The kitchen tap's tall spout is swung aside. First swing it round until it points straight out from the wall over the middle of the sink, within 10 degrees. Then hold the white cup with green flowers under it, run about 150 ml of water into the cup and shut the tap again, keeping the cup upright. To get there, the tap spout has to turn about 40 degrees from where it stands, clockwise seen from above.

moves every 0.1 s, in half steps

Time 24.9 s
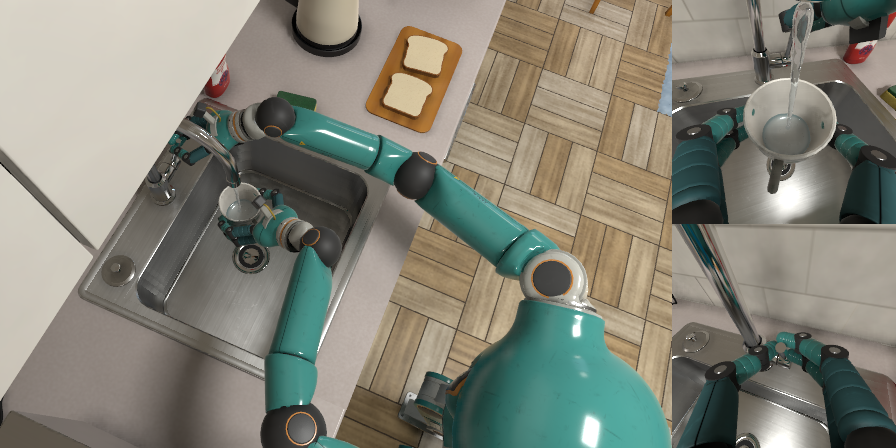C567 R434740395414551503504500600001t500487645i512500644m488509647e554734378 L470749363437556554564500577074t500551645i512460647m488459647e498706258

Rt500513494i500497499m500484492
Rt500506498i500499500m500492497
Rt500499500i500501500m500501500
Rt500498500i500502500m500502500
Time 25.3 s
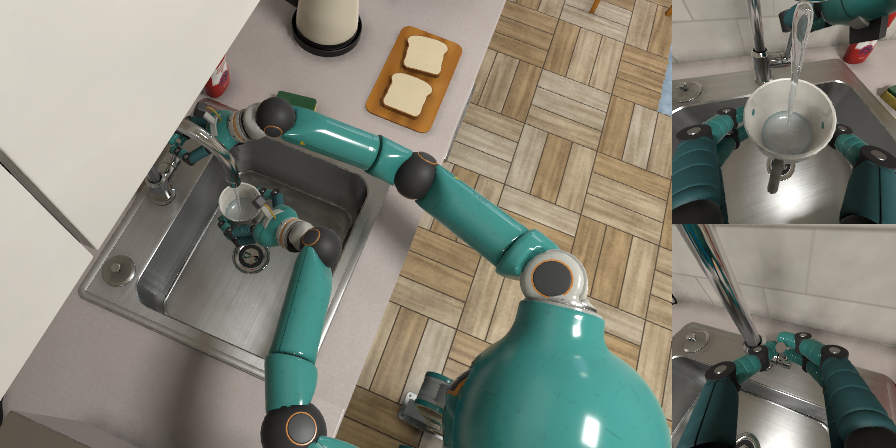C567 R434740395414552503504500600002t500486645i512501644m488510647e554734378 L470749363437556554564500577074t500551645i512460647m488459647e498706258

Rt500497500i500503500m500503500
Rt500496500i500504500m500503500
Rt500490500i500516501m500511500
Rt500489500i500523501m500512499
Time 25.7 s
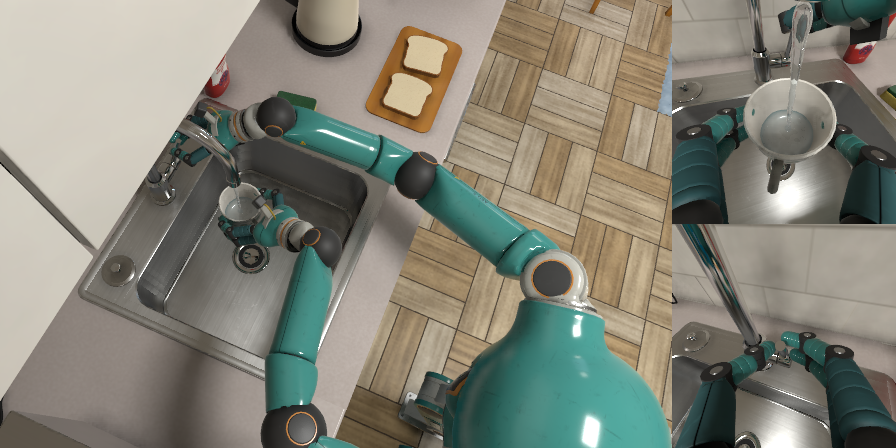C567 R435740395414552503504500600013t500481645i512507645m488515647e554734378 L470749363437556554564500576074t500551645i512460647m488459647e498706258

Rt500494500
Ri500510501
Rm500502500
hold
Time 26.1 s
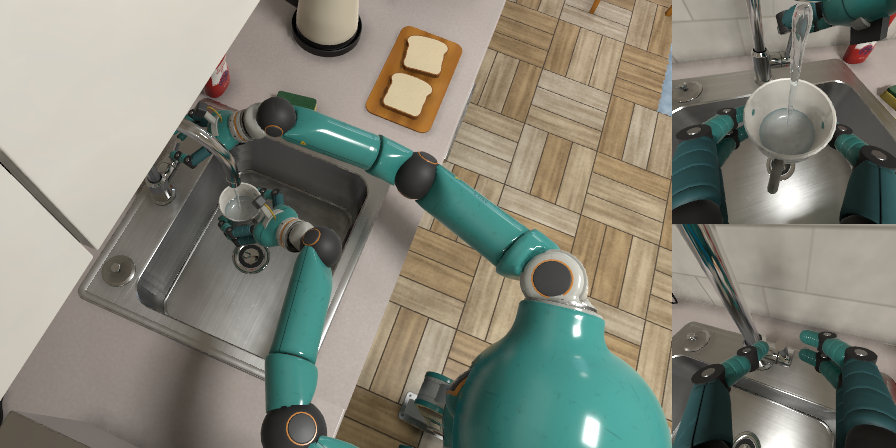C567 R435740395414552503504500600033t500475645i512525646m488524646e554734378 L470749363437556554564500576074t500551645i512460647m488459647e498706258

R503500500
R510500500e506510502
R518500498
R525502496500498497500
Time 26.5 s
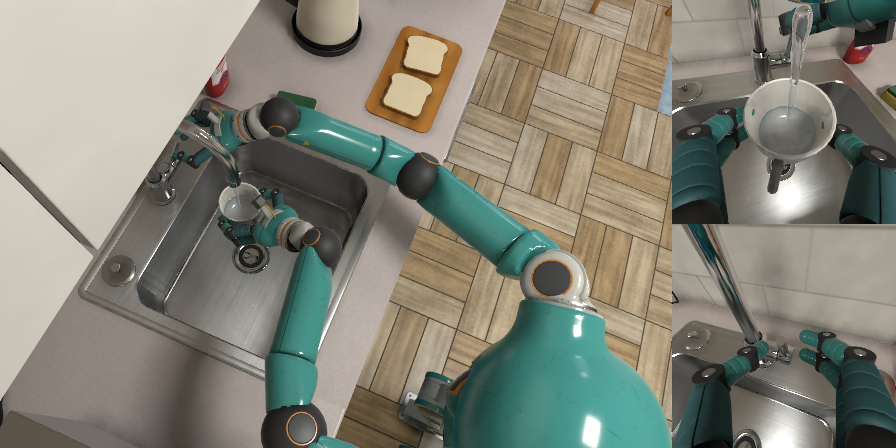C567 R437740395414552503504500600033t500475645i512525646m488524646e556736379 L470749363437556554564500576074t500551645i512460647m488459647e498705258

R529504494501500496500
R531504490499500494500
R531506488500500493500
R522506493
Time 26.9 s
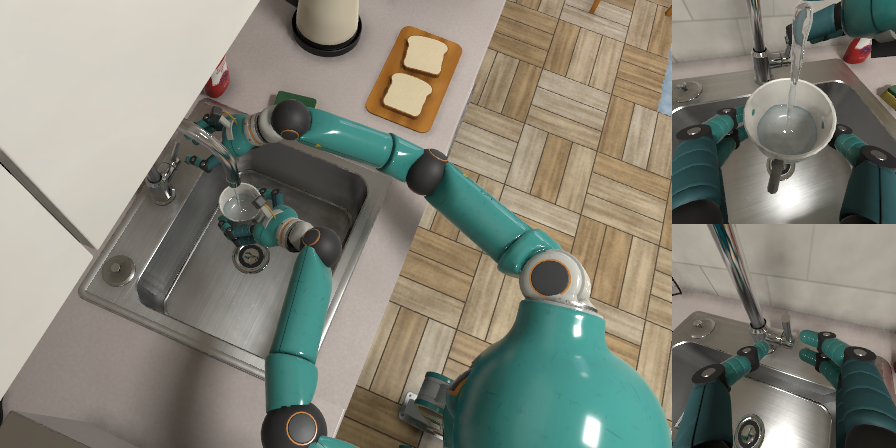C567 R442741393416554503504500600033t500475645i512525646m488524646e561738383 L470749363437556554564500576074t500551645i512460647m488459647e498705258

hold
R501500498
hold
hold
